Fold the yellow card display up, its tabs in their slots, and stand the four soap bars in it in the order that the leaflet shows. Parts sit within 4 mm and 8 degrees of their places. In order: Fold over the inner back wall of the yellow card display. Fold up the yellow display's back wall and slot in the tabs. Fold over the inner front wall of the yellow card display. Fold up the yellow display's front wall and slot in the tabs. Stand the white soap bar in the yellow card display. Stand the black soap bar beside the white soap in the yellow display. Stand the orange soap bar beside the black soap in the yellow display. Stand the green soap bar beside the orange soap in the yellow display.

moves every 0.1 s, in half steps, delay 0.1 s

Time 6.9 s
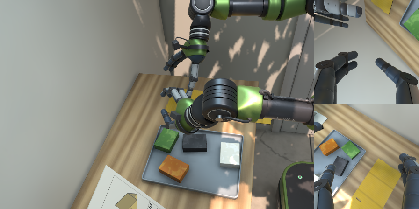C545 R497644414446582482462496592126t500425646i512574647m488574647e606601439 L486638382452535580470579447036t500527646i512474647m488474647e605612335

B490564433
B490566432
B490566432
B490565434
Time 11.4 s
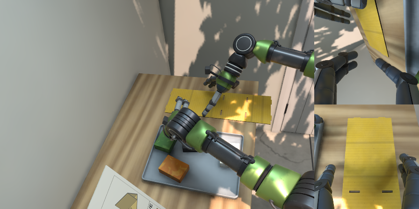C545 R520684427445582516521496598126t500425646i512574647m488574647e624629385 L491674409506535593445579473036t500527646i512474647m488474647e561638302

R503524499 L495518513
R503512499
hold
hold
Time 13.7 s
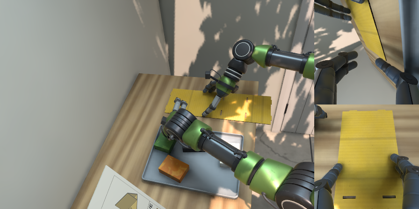C545 R520688428445582515521496598105t500440648i512556650m488568647e624628386 L490679413506536593444579474036t500527646i512474647m488474647e558637306

R503452497 L507498499t500501500
R503448499 L507498503
R503458499t500510501 L507498514
R502474501i500499500 L511498531
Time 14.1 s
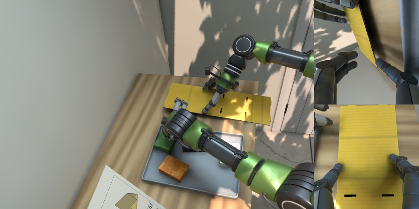C545 R520683428445582516521496598103t500441648i512554650m488568647e625629385 L490679413506536593445579474036t500527646i512474647m488474647e559637305

R502486501 L516498546
L519498558
R503498499 L519500558
R503504499 L519502553
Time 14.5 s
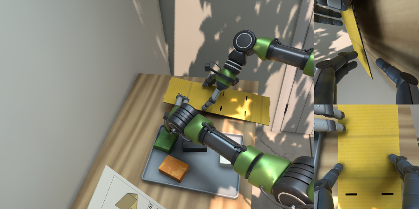C545 R520679428445582516521495598103t500441648i512553650m488568647e625629385 L492679419506536593445579474036t500527646i512474647m488474647e558635309

R503510499t500507501i500502500m500487503 L514504539
R503516499t500498501i500509500m500495503 L510506524
R503516499t500488499i500518498m500503501 L504506510
Rt500485497i500518497m500506499
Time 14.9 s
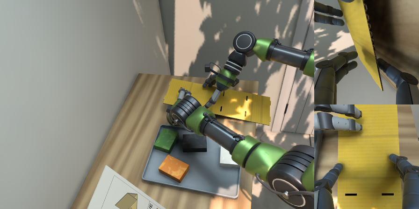C545 R520681428445582516521496598104t500440648i512556650m488567647e625629385 L494680427506536593444579474036t500528646i512474647m488474647e556633314

R510496496502500505500t500487497m500508498
R527484492504500510500
R556476486506500518500m500502499
R581476482507498520500
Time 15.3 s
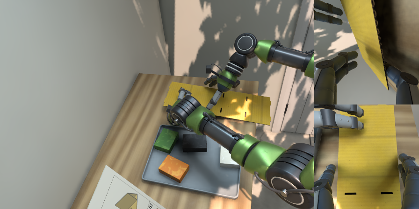C545 R521681428443581517521495598126t500425646i512573647m488574647e627630384 L494681427506536593445579474037t500528646i512474647m488474647e556632314

R603482478508498523500t500509500i500492500m500491500
R612492476508498523500t500512500i500489500m500488500
R617504473507498525500t500511500i500489500m500488500
R616516473509498525500t500510499i500490499m500489499
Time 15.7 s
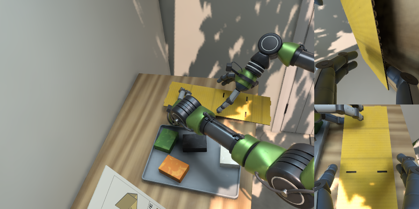C545 R536678424434573519521494597117t500432646i512566647m488566647e642639375 L494681427506536593444579474037t500528646i512474647m488474647e556632314

R603528476509498525500t500511500i500490500m500489500
R584538481510500524500t500511500i500490500m500488500
R557542487507500520500t500510500i500496500m500495500
R532540492t500504500i500496500m500495500
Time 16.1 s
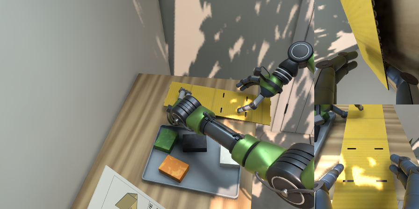C545 R554683420424561522521492597088t500446646i512553647m488551647e660645361 L494680427506536593444579474037t500528646i512474647m488474647e556632315

R513534495t500503500i500496500m500498500
R505526498
R503520499t500503500i500499500m500498500
R503514499t500509500i500496500m500493500 Lt500499500
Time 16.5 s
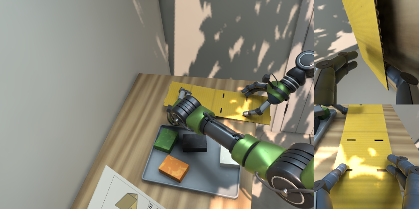C545 R556688420421557523522492597082t500450646i512549647m488549647e662645360 L494681427506536593444579474037t500528646i512474647m488474647e556632315

Rt500514499i500492500m500489500
hold
Rt500506500i500494500m500492500
Rt500498500i500499499m500495500
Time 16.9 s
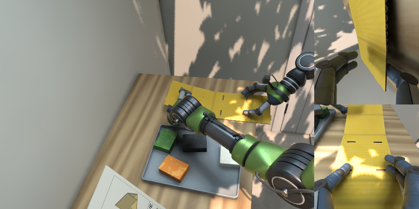C545 R556688420421557523522490597065t500462645i512542647m488547646e661645360 L494681427506536593444579474037t500528646i512474647m488474647e556632315

R502508494t500494501i500502500m500497501
Rt500493501i500504500m500498501
Rt500492500i500504500m500499500
Ri500503500 L500492500498502504500
Rt500493500m500499500 L498486499494506508500t500498499
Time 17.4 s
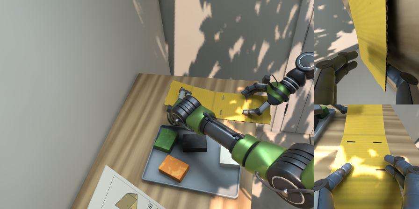C545 R556688420421557523522491597069t500459646i512544647m488547647e662645360 L494681427506536593444579474037t500528646i512474647m488474647e556632315

Ri500502500m500500501 L498474499487514516500
L498464499481520525500
L502458501478524527500
Rt500496500 L506456500476526531500
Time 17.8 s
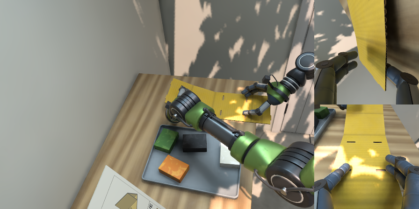C545 R556688420421557523522491597073t500456645i512546647m488547647e662645360 L494678427509541591437573473035t500526645i512474647m488474647e556632315

L511458500476526531500
L513458499476526531500t500500501
Rt500496500 L515460500476526531500
L520460500476526531500
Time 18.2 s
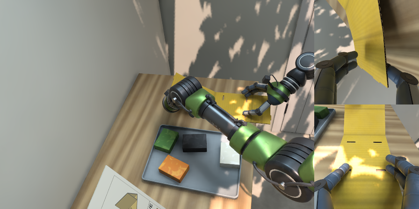C545 R556688420421557523522491597074t500456645i512547647m488547647e662645360 L496671427513555583422557475035t500526645i512474647m488474647e556631318

L520462498476526531500
L521462496476526531500
L523462497476526531500
L523464497476526531500t500500499
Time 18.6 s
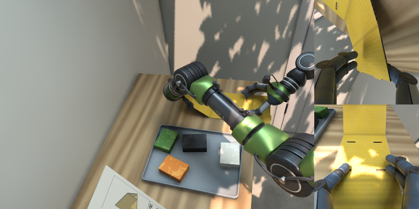C545 R556688420421557523522491597074t500455645i512547647m488547647e662645360 L499666427514568572410539481036t500527646i512474647m488474647e557630320

L525466497476526531500
L525468497476526531500
L526470496476528531500
L528474496476528531500t500501500
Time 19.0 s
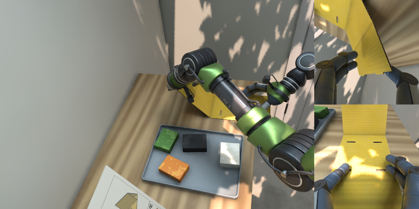C545 R556688420421557523522491597074t500455645i512547647m488547647e662645360 L503660426510580559402518492036t500527645i512474647m488474647e560629323

L526478496476526531500t500496499i500504499m500504499
L526482496476526531500t500492498i500507498m500507498
L524484495476526531500t500487496i500510497m500510497
L524486495476526531500t500491497i500507498m500507498
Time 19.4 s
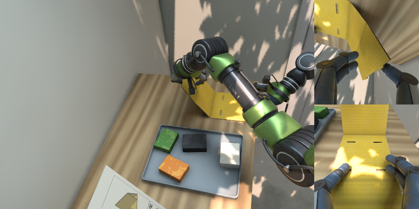C545 R556688420421557523522491597074t500455645i512547647m488547647e662645360 L506657425504588548400503504031t500525644i512477646m488477646e562629324

L520488498477526529500t500493498i500505499m500505499
L518490499479526530500t500498500i500501500m500501500
L513492499482520523500t500497500i500502500m500502500
L509496499487514516500t500497499
